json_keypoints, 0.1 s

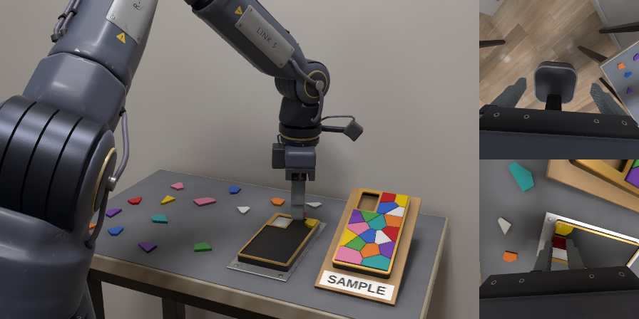R 294 -603 39, 1 0 -100, -91 42 -1, 23. L 446 -8 251, 0 0 -100, 0 -100 0, 110. Base. Camera -485 -191 437, 88 -35 -33, -37 -93 0
{"right": {"points": [292.9, -603.0, 159.3, 313.1, -612.1, 39.5, 274.4, -594.1, 39.2]}, "left": {"points": [446.0, -7.8, 370.6, 445.8, -72.6, 250.5, 445.8, 57.4, 250.8]}, "base": [0.0, 0.0, 0.000]}

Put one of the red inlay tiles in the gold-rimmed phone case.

{"right": {"points": [292.4, -604.8, 155.6, 309.4, -612.9, 35.6, 276.1, -596.0, 35.5]}, "left": {"points": [445.8, -7.5, 370.7, 445.7, -72.4, 250.7, 445.7, 57.6, 250.8]}}
